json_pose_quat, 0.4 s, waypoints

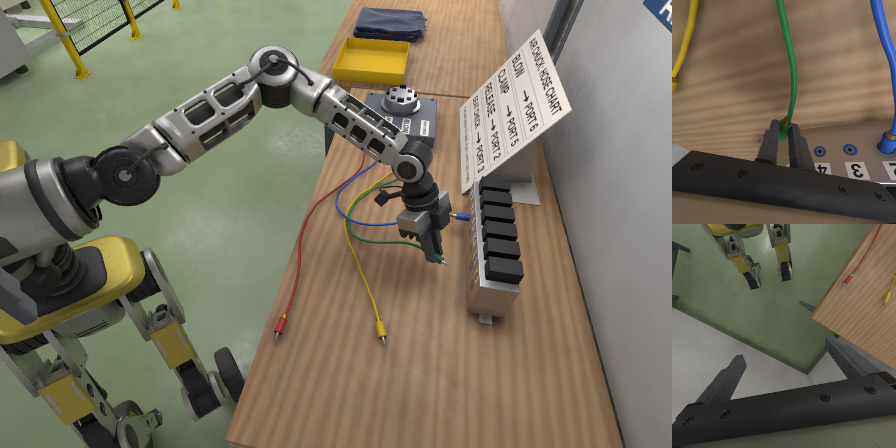R 335 65 392, 0 0 -100, 0 100 0, 110. L 323 677 61, 41 10 -91, -26 97 -1, 14. Base. Camera 605 272 665, -57 34 -75, 53 85 -1
{"right": {"position": [0.335, 0.065, 0.392], "rotation": [0.000, 0.000, -1.000, 0.000], "gripper": 0.110}, "left": {"position": [0.323, 0.677, 0.061], "rotation": [0.215, -0.126, 0.968, 0.025], "gripper": 0.014}, "base": [0.000, 0.000, 0.000]}

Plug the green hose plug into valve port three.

{"right": {"position": [0.335, 0.065, 0.391]}, "left": {"position": [0.274, 0.727, 0.061], "rotation": [0.201, -0.352, 0.911, 0.077], "gripper": 0.000}, "base": [0.000, 0.000, -0.001]}
